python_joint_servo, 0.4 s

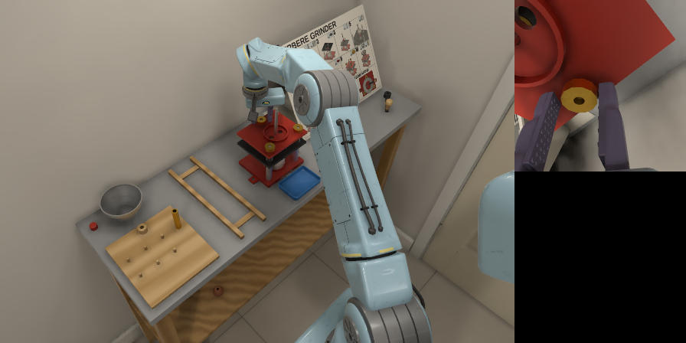R joints 30 54 13 61 -34 78 -5, 661 -272 952, 0 0 -100, 57 82 0, 35. Torso joints 524. Base. Camera 19 331 1705, 49 -46 -74, -69 -73 0
arm.servo_j([0.531, 0.945, 0.233, 1.070, -0.591, 1.354, -0.088])
arm.gripper.move(0.035)
torso.move(0.524)
base.move(0.000, 0.000, 0.000)

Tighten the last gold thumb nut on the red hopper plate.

arm.servo_j([0.621, 0.927, 0.395, 1.149, -0.725, 1.334, -0.885])
arm.gripper.move(0.034)
